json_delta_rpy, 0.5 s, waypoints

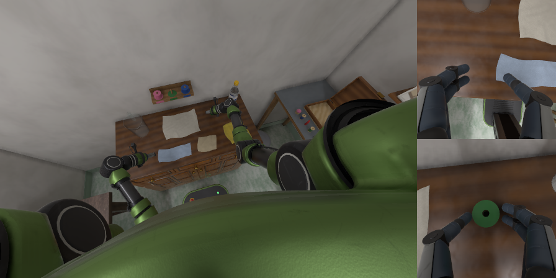R 687 -224 182, 54 0 -84, 0 -100 0, 53, tips 0 -34 145, 12 35 146, -12 35 146. L 430 269 265, 42 0 -91, 0 -100 0, 60, tips 0 39 145, 12 -38 146, -12 -38 146. Base. Camera 91 -17 1052, 40 -11 -91, -27 -96 0

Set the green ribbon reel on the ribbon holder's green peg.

{"right": {"position": {"x": 0.3, "y": 0.0, "z": -8.6}, "grip": 0.32, "thumb": {"thumb_x": 0.0, "thumb_y": 3.4, "thumb_z": 0.6}, "index": {"index_x": 0.0, "index_y": -5.6, "index_z": 0.6}, "middle": {"middle_x": 0.0, "middle_y": -9.1, "middle_z": 0.5}}, "left": {"position": {"x": -0.1, "y": 0.0, "z": 0.0}, "thumb": {"thumb_x": 0.0, "thumb_y": 0.5, "thumb_z": -0.2}, "index": {"index_x": 0.0, "index_y": -0.3, "index_z": 0.0}, "middle": {"middle_x": 0.0, "middle_y": -0.3, "middle_z": 0.0}}, "base": {"forward": 0.0, "left": -0.1, "turn_left": 0.0}}
